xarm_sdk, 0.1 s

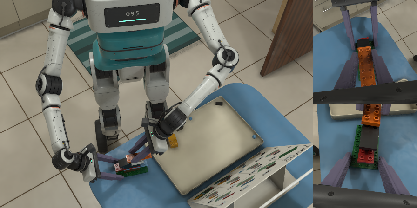R 549 -124 17, -5 73 -68, 100 7 0, 62. L 543 -59 103, 4 -58 -81, -100 -7 0, 31. Base. Camera 1241 -133 1462, -56 12 -82, 18 98 3
right.set_servo_cartesian([548.6, -124.4, 16.9, 180.0, -47.1, 93.9])
right.set_gripper_position(414)
left.set_servo_cartesian([542.6, -58.9, 103.1, 179.9, -35.8, -85.6])
left.set_gripper_position(203)
base.move(0.0, 0.0, 0.0)

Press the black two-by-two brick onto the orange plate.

right.set_servo_cartesian([548.1, -124.5, 14.0, 180.0, -46.8, 93.9])
right.set_gripper_position(348)
left.set_servo_cartesian([542.5, -58.8, 97.8, 179.9, -35.8, -85.6])
left.set_gripper_position(0)
